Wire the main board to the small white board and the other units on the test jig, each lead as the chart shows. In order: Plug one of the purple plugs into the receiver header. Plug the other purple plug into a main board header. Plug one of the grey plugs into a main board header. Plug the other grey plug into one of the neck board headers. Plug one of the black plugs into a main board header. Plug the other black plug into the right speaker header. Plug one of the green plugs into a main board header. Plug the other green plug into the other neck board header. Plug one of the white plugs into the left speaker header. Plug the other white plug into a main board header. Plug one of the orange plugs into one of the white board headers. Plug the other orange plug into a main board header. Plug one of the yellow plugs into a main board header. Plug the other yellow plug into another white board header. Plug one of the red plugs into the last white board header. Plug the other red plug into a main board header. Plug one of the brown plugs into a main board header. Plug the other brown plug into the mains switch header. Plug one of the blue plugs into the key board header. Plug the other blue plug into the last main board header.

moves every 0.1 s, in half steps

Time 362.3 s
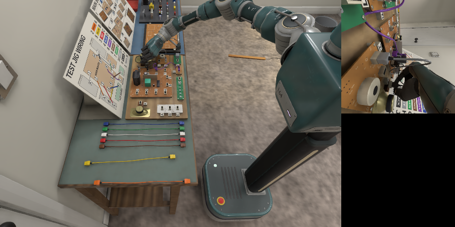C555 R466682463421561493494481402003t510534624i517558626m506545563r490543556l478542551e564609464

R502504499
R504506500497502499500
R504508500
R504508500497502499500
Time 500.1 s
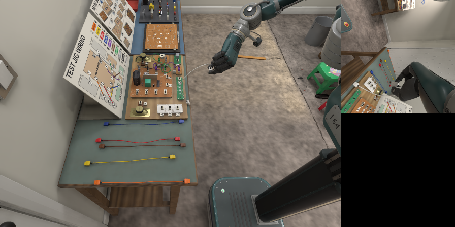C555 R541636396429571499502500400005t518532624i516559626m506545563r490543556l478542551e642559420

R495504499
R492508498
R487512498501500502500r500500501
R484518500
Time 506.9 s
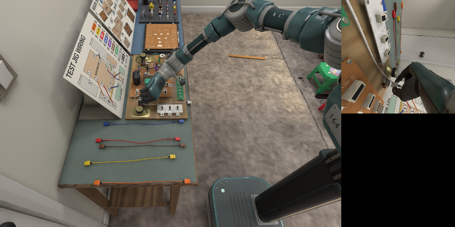C555 R470680394419558497497492400004t515532624i516558626m506545563r490542557l478542551e564593419

R504498495497502502500
hold
hold
hold
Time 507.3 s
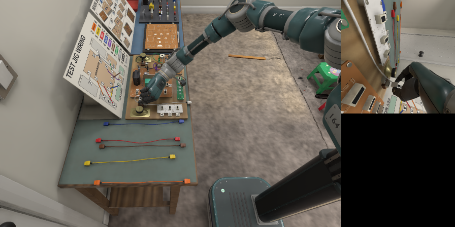C555 R470680394418558497497491400004t515532624i516558626m506545563r490542557l478542551e565593419

hold
hold
hold
hold
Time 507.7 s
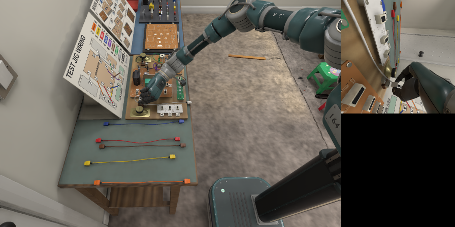C555 R470680394418558497497491400004t515532624i516558626m506545563r490542557l478542551e565593419

hold
hold
R502500499500498500500
R503504501497496499500
R503504501497494499500
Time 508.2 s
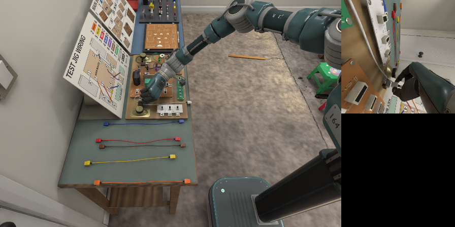C555 R470681394419558494499489401004t515532624i516558626m506545563r490542557l478542551e564594418

R503502501
hold
hold
Rt503514496r500501499
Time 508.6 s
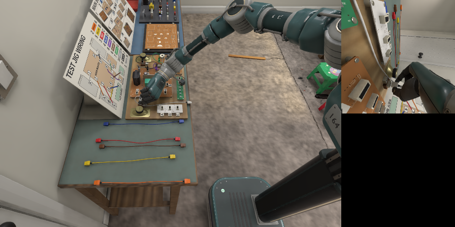C555 R470681395419558493500489401004t515532624i516558626m506545563r490542556l478542551e564594417

hold
hold
hold
hold
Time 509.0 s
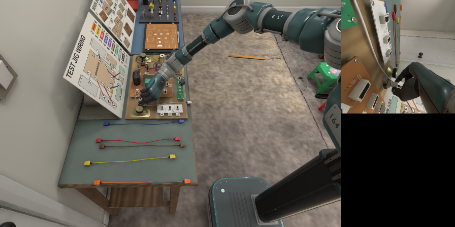C555 R470681395419558493500489401004t516532624i516558626m506545563r490543556l478542551e564594417

hold
hold
hold
hold
R502498499500498500500
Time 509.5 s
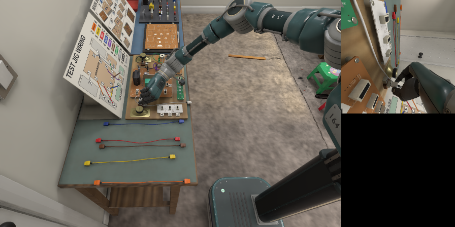C555 R470681395419558493500489401004t516532624i516558626m506545563r490543556l478542551e564594417

R502500499503496501500t500514496
R502500499503494501500
R502500499503494501500
hold
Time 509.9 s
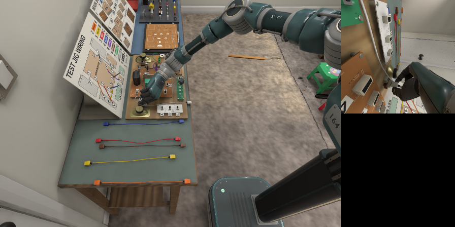C555 R470681395419558491504491401004t515533624i516558626m506545563r490543556l478542551e562595417

R502500499
R502500499
R502502499
R501502497
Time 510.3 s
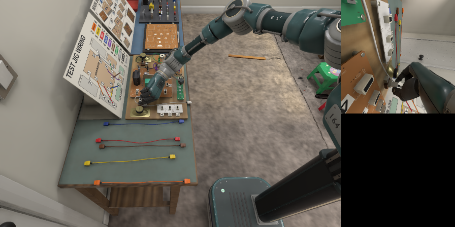C555 R470682395419558491505491401004t515533624i516558626m506545563r490543556l478542551e562595416

R502502496
R502502496
R503504498
R502504499
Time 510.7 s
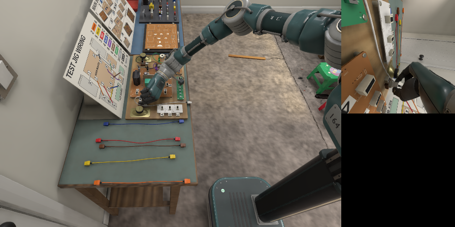C555 R470682395419558491504491401004t514533624i516558626m506545563r490543556l478542551e562595416

R502498499
Rt504513496
hold
hold
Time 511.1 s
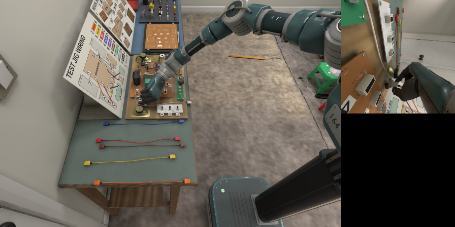C555 R470682395419558491505491401004t515533624i516558626m506545563r490543556l478542551e562595416

hold
hold
hold
hold
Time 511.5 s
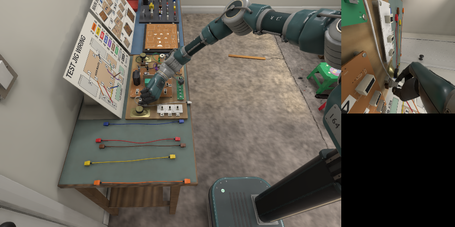C555 R470682395419558491505491401004t515533624i516558626m506545563r490543556l478542551e562595416

hold
hold
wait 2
Rt503517495i503483494
Rt503518494i503483493
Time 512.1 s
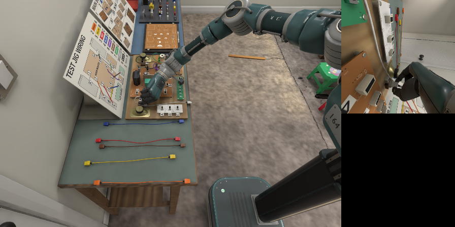C555 R470682395419558491504491401004t515533624i516558626m506545563r490543556l478542551e562595416

Ri503482493
hold
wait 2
R502500496497502499500
R503502498496502500500
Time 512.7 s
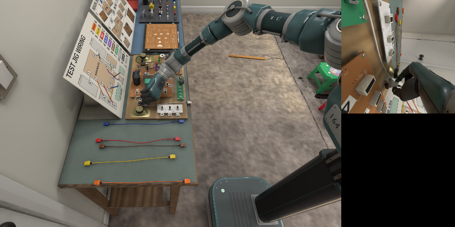C555 R470682395419558491504490401004t515533624i516558626m506545563r490543556l478542551e562595416

R503502498496502500500
R502502499496502500500
R502502499496500500500
R502504499496500500500
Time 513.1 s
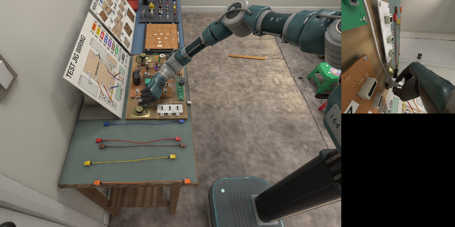C555 R470682395419557490503487401003t514533624i516558626m506545563r490543556l478542551e562597416

R503506498495502499500
R503506498
hold
R501506497498500501500t506517494
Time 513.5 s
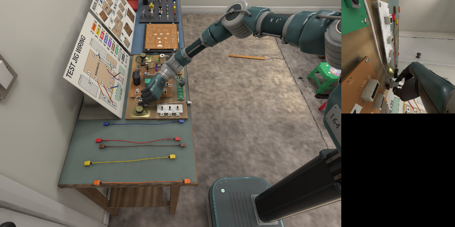C555 R470683395419557489502484401003t514533624i516558626m506545563r490543556l478542551e562598415

R502508499
R503508498499502498500
hold
R505508497499500498500
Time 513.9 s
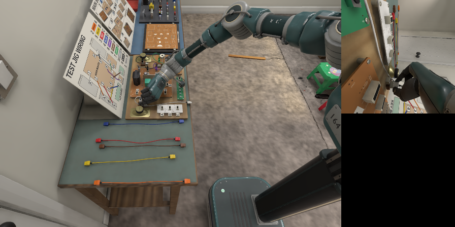C555 R470683395418557489501483402003t514533624i516558626m506545563r490543556l478542551e562598415

R505510497
R505512497499500498500
R503510498
R504508500
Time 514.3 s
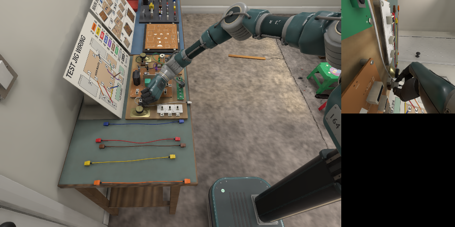C555 R470684395419557488501481402003t513534624i516558626m506545563r490543556l478542551e562599414

R504508500500500500500
Rt507517495
hold
hold
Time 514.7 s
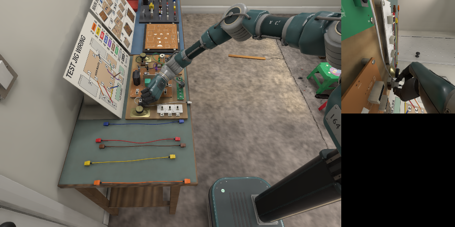C555 R470684395418557488501481402003t513534624i516559626m506545563r490543556l478542551e561600414

hold
R505506497t508516495
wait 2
R505506497502500499500
R503504498504498500500
R503502498506498499500t509517494
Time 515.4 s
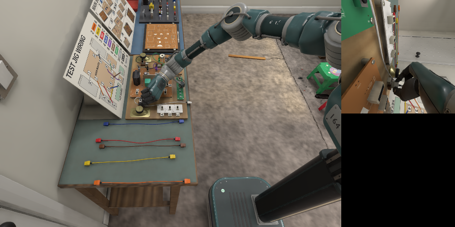C555 R470684395418556489502482402003t513534624i516559626m506545563r490543556l478542551e562599414

R503500498506498499500
R503500498506498499500
R503500498507498500500
R503498498507498500500
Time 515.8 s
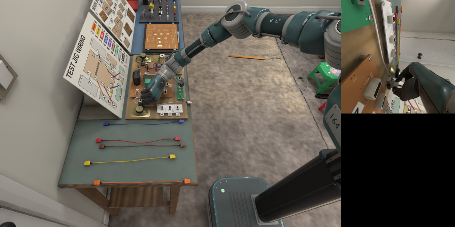C555 R470684395419557490503487401003t515534624i516559626m506545563r490543556l478542551e562598415

R503498498504498500500
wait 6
Rt505517494
hold
hold
R503496498
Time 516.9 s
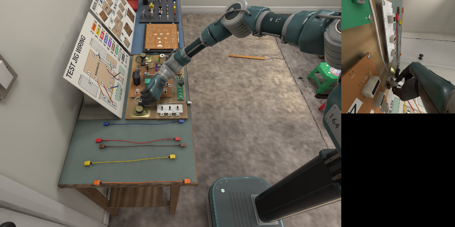C555 R470683395419557491504489401003t516534624i516559626m506545563r490543556l478542551e562597416

R503494498
hold
hold
hold
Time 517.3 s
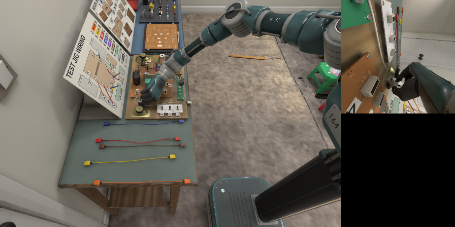C555 R470683395419558491504489401003t517534624i516559626m506545563r490543556l478542551e562597416

hold
Rt503517495
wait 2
Rt502509497i502490497
Rt500500499i500499500
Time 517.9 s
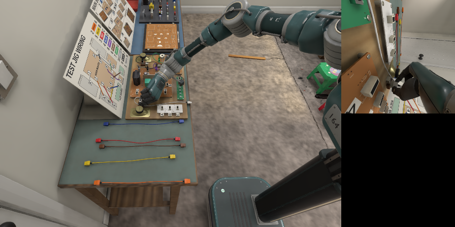C555 R470683395419558491504489401004t516533625i516559626m506545563r490543556l478542551e562597416

Rt500499500i500501500
Rt500499500i499501500
Rt501498500i500502499
Rt501498500i500502500
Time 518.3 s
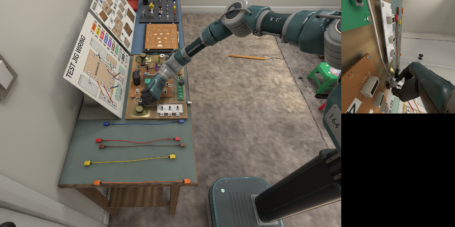C555 R470683395419558491504489401008t517531624i515562626m506545563r490543556l478542551e562597416

Rt501497500i500504499
Rt500499500m500500501r500499501l500500501
Rt499500500m500499505r500498504l501498503
Rm500499504r500499503l501497504
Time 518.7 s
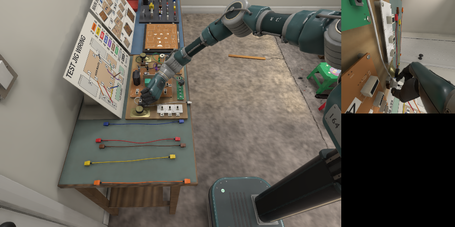C555 R470683395419558491504489401011t516529625i515565625m506544566r490542558l478540553e562597416

Rt499500500i500499500m500499507r500499506l500499503
Rt499500500m500500504l500500502
Rm500501504l500500502
Rm500500502r500500502
Rm500500502r500500502l500500502
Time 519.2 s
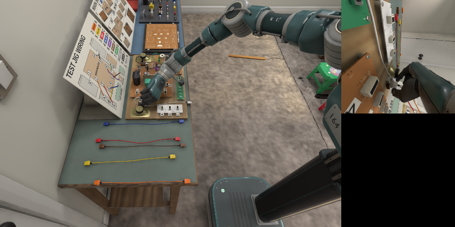C555 R470683395419557491504489401010t515529625i515565625m507544571r490541563l478539556e562597416

R508490498t500499500i500501500m500500502
R518476499m500500502r500500502l501500502
R526466501503500498500r500499501
R530464499505500493500
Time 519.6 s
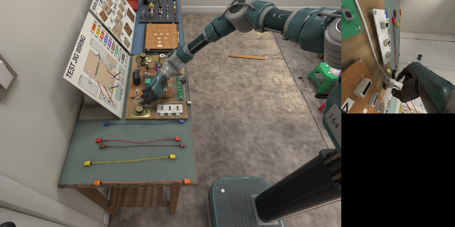C555 R473679395419558491503490401011t515528625i516566625m507544573r490541566l479539559e566592419

R531468498508500486500t500499500l500500501
R534470499510500481500
R534472499510500478500i500501500
R537474500512500477500
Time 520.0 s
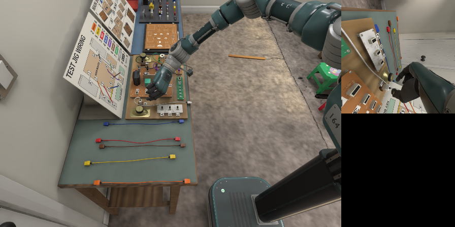C555 R480673395427569496502496400012t515528625i516566625m507544574r490540566l479539559e571582424

R528480500511500482500
R513488499
hold
hold
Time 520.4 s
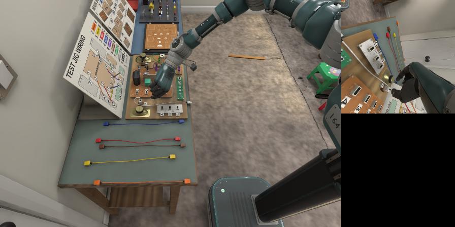C555 R484671396433574499502501400013t515528625i516567625m507544574r490540566l479539559e573578426

R508500498500500496500
R515500498500498493500t500499500
R523498500502498487500
R531496501502498483500
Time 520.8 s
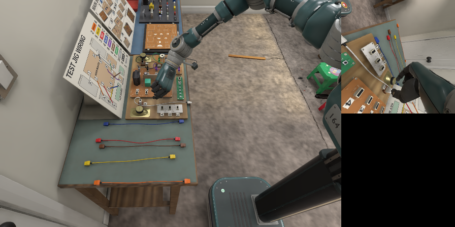C555 R487671396437578499503501400013t515527625i516567625m507544574r490540566l479539559e574576426

R537496500500498477500e506490503
R541498499500498472500
R544500500502498471500e508496502
R546500504502498471500
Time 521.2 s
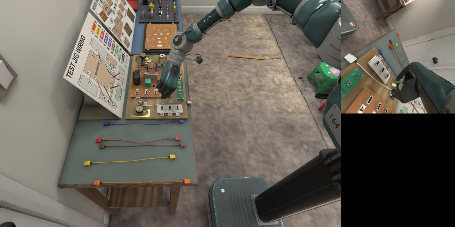C555 R496671396453588498505501400013t515527625i516567625m507544574r490540566l479539559e576574427

R547502505502498471500e505500501
R543500503502498471500i500501500
R542502501502498471500
R542506501502496471500e496506498
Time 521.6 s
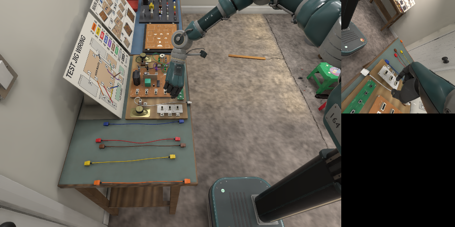C555 R506672397474596499506500400014t515527625i516567625m507544574r490540566l479539559e576573427

R540510502502496471500i499500500
R539514503502498471500t500499500i499500500
R535516501502498471500
R537520500504498470500
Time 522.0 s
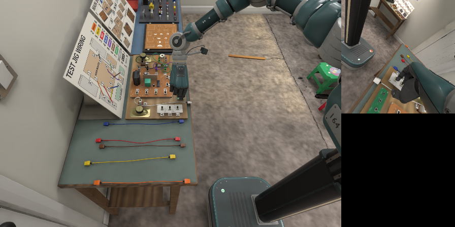C555 R515676398495600499508500400014t515526625i515567625m507544574r490540566l479539559e573575426

R535524501503498473500e475518489
R531526501503498477500
R525524499501498481500
R518520499501498486500
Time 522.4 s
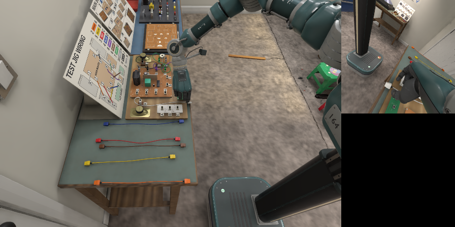C555 R522681399513599501510500400015t515526625i515567625m507544574r490540566l479539560e568578424

R511518498502498492500
R508514498
hold
R503500498500500500500
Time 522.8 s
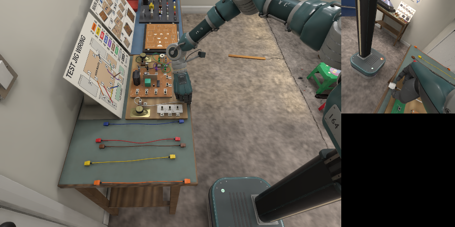C555 R524684399517599502511500401015t515526625i515567625m507544574r490540566l479539560e566580422

hold
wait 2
R502500499
R503504498496498500500
R502508496493496500500
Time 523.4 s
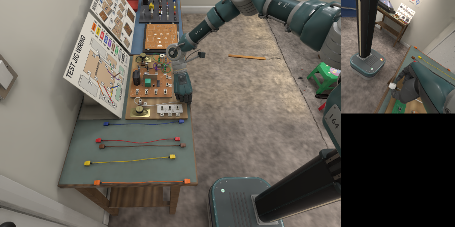C555 R524685399517598500512498401015t515526625i515567625m507544574r490540566l479539559e566581422

R502510499493496500500
R502508499
R503508498496498500500
R502508499496498500500
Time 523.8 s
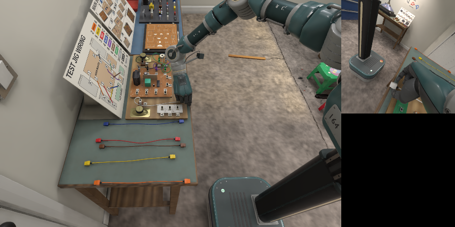C555 R524688399518598496514493401015t515526625i515567625m507544574r490540566l479539559e564583421

R502510499
R501510497
R501510497
R502506499t498499500
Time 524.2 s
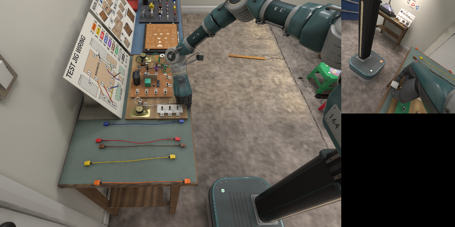C555 R524690399518598495514493401014t517526624i515567625m507544574r490540566l479539559e563585420

R502498499t497499500
hold
Rt496499500
R501498497
hold
Rt496499500
Rt496500500i500499500
Rt498505500i501495500
hold
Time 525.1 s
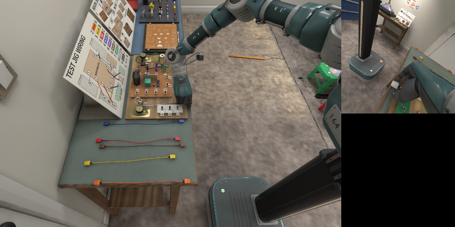C555 R524690399518598495514493401013t516527625i515566625m507544574r490540566l479539559e563585420

Rt498506500i500495500
Rt498505500i500495500
Rt498505500i500495500
Rt498506499i500494500
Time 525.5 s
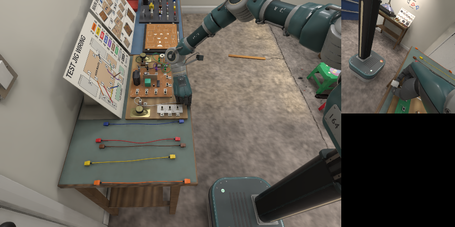C555 R524690399518598495514493401004t517533625i516560626m507544574r490540566l479539559e563585420

Rt499506499i501494500
Rt499506500
Rt499504499i501496498
Rt499505498i501495498m500500497r500500497l500500498
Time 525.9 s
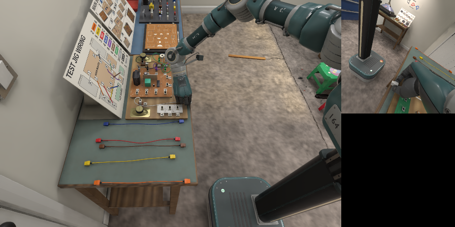C555 R524690399518598495514493401000t517537625i516555626m507544574r490540566l479539559e563585420

Rt499503498i500497498
Rt499505498i500496499m500500497r500500497l500500497
Rt499504499m500500497r500501498
Rl500501498
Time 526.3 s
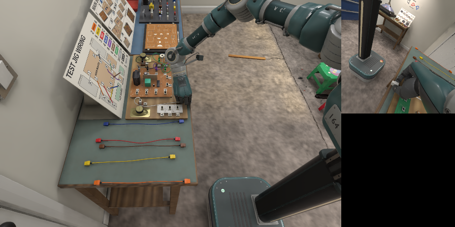C555 R524690399518598495514493401000t516539624i516554625m507544570r490540562l479539556e563585420

Rr499501498
Rt500504499
hold
hold
R503498498
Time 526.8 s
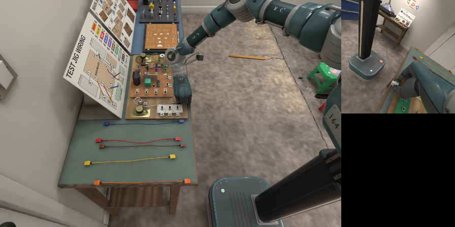C555 R524690399518598495514493401000t516539624i516554625m507544569r490541561l478540555e563585420

R505494497
R508490498
R510490497
R511492498
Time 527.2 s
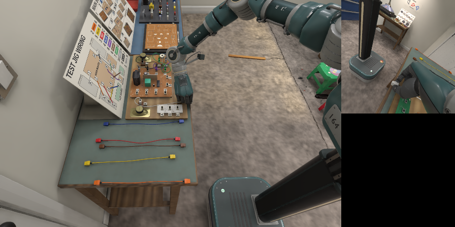C555 R525688399518598495514493401000t516539624i516554625m507544569r490541561l478540555e564584421

R511492498501502502500
R512492497502502503500
R514494496501504506500
R514494496502504508500
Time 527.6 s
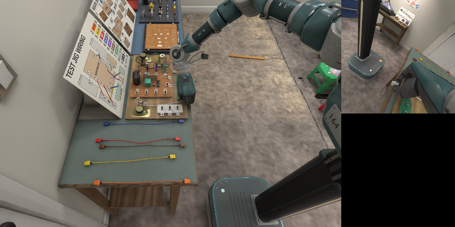C555 R527687398514599496512494401000t516539624i516554625m507544569r490541561l478540555e568582423

R514496496502504508500
R514496496502504508500
R514496496502504508500
R514496496502504508500
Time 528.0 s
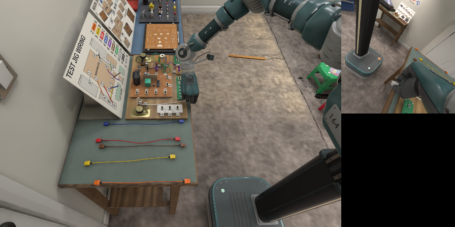C555 R530687398508600498510497401000t516539624i516554625m507544569r490541561l478540555e573580425

R514498496502504508500
R514498496502506508500t501504499m500500499l501500499
R514496496502506508500
R516496495502504508500
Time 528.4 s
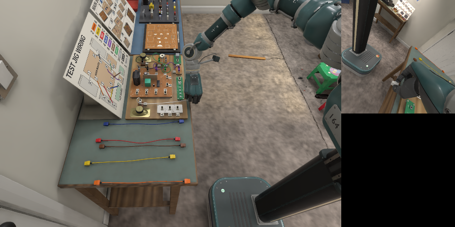C555 R532686398502600499506499400000t516539624i516554625m507544568r490541560l479540555e579578427

R514498496501502506500
R514500496501500506500
R512500497500500504500
R513500499500500504500
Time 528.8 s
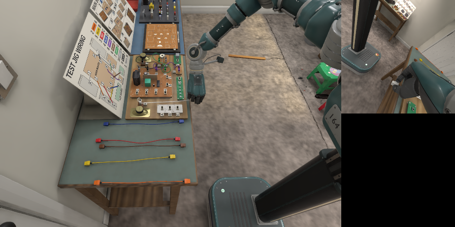C555 R535687398498600500505500400000t517539624i516554625m507544568r490541560l479540554e583577429

R513500499500500504500
R513500499500500504500
R515500498
R515500498499500503500
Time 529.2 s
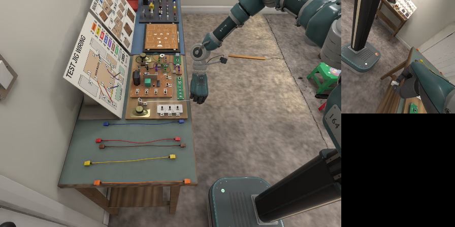C555 R537687398496600500505500400000t516539624i516554625m507544568r490541560l479540554e586577429

R514500496500500504500
R514500496500500504500
R515500498500500504500
R515500498
